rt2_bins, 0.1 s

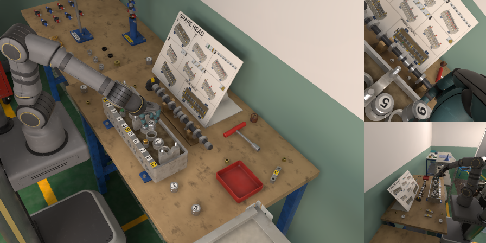R 376 -209 154, 0 1 -100, 100 1 0, 14, tips 12 21 104, 13 57 105, 5 38 53. Base. Camera -42 -1031 1101, 39 58 -72, 84 -54 2

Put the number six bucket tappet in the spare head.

0 128 128 127 128 128 128 255 128 128 128 128 128 128 128 128 128 128 128 128
